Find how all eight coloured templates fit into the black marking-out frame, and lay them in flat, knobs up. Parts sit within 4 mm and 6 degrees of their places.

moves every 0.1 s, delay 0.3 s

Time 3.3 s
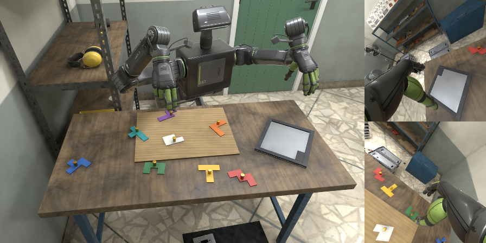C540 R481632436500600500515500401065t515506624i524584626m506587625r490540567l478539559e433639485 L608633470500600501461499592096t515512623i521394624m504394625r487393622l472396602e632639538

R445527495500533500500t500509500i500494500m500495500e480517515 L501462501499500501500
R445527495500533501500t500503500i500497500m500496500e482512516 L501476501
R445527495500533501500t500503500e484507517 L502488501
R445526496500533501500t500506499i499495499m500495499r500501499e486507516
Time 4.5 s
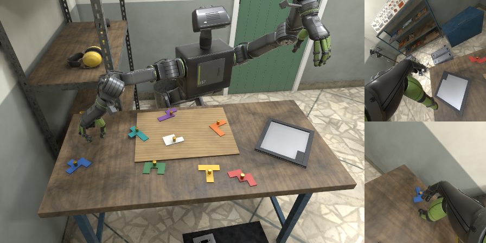C540 R408669428501600500403501475029t515525624i524568626m506569625r490541566l478539559e412651502 L608605470500600500461500592096t515512623i521394624m504394625r487393622l472396602e616611543

R464533497499522501500
R474533498499516501500
R486527499499508500500
R497518500500503500500
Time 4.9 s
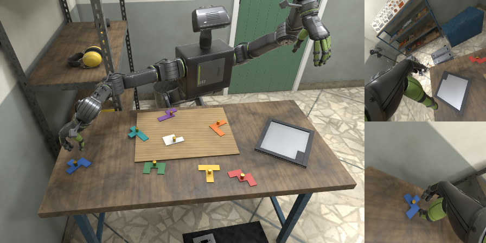C540 R386682426500600501402500518029t515525624i524569625m506569625r490541566l478539559e416652497 L608605470500600500461500592096t515512623i521394624m504394625r487393622l472396602e616611543

R500509501
hold
hold
hold
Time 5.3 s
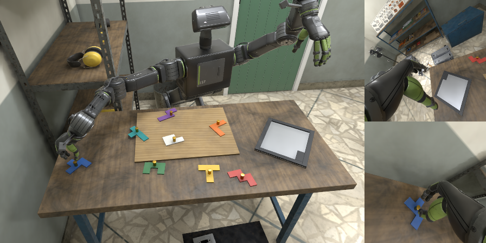C540 R381693425500600501404500529029t515525624i524569625m506569625r490541566l478539559e419654493 L608605470500600500461500592096t515512623i521394624m504394625r487393622l472396602e616611543

hold
R501499502
hold
hold
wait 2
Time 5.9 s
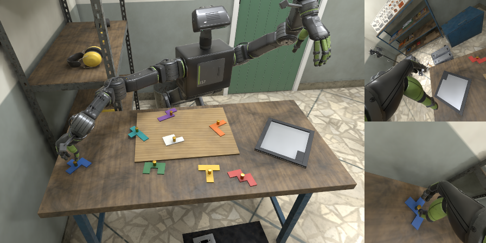C540 R381694425500600500404500529029t515525624i524569625m506569625r490541566l478539559e419655493 L608605470500600500461500592096t515512623i521394624m504394625r487393622l472396602e616611543

hold
R501497502 L501498503
hold
R501497502 L502498503
hold
L501499502
hold
R502502501
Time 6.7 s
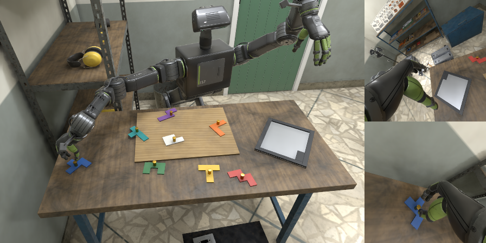C540 R381693425500600500404500529029t515525624i524569625m506569625r490541566l478539559e419655494 L608605471500600500461500592096t515512623i521394624m504394625r487393622l472396602e616611543

R504507502
R505513502
R504517501
R503515501
R501511501
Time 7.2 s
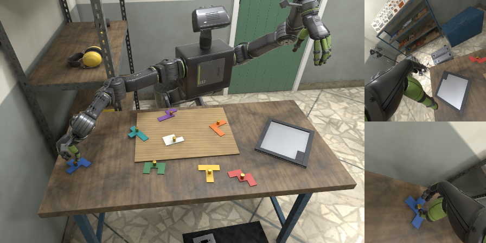C540 R382695425500600500404500529029t515525624i524569625m506569625r490541566l478539559e418655494 L608605471500600500461500592096t515512623i521394624m504394625r487393622l472396602e616611543

R500505501
hold
hold
Rt500503500i500497500m500497500
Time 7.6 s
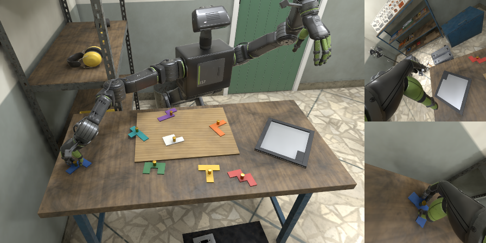C540 R383702425500600500404500529029t515525624i524569625m506569625r490541566l478539559e417658494 L608605471500600500461500592096t515512623i521394624m504394625r487393622l472396602e616611543

Rt500512500i500488500m500488500
Rt500503500i500499500m500499500
Rt500508498i499496499m500496499r500500499l500501499
Rt500505500i500495500m500495500r500499500l501500500
Rt500503500i500495500m500495500
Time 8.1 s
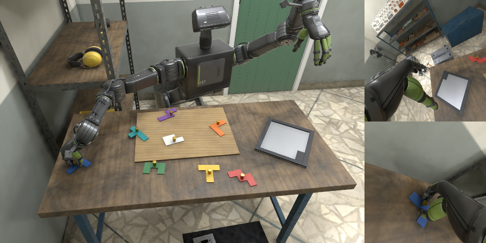C540 R383702425500600500404500529021t515529625i524565626m506565626r490541566l478539559e417658494 L608605471500600500461500592096t515512623i521394624m504394625r487393622l472396602e616611543

Rt500499501i500495500m500495500r500500501l500500501
Rt500503499i499498499m500499499r500500499
Rt501507497i499498498m500498498r500500497l500500498
R501497502t501508497l501500497
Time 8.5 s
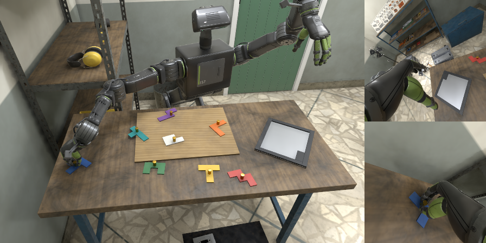C540 R383702425500600500404500529009t515535624i524559626m506559626r490540566l479539559e417658494 L608605471500600500461500592096t515512623i521394624m504394625r487393622l472396602e616611543

R501494502t501508497i500497498m500498498r500500497e500496502
R501485501t501508498i499495499m500497499r500500497l501501497e502492500
R501474501r500500497
R501469501i499494499m500496499r500500497l500500498
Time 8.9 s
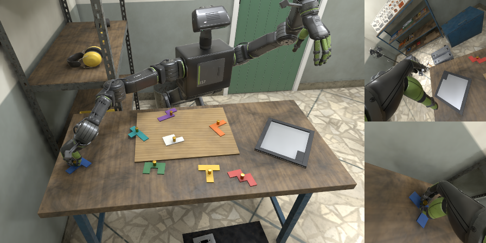C540 R383702425500600501404500529007t515536623i523559625m506558624r490540564l479539558e417658495 L608605471500600500461500592096t515512623i521394624m504394625r487393622l472396602e616611543

R501471501t501510497i499493498m500495498r500500497l500500498
R501480502t501512495m500495497l500500498
R500491502t501513495i499493497m499494497r499501498l500501498
Rl500501498
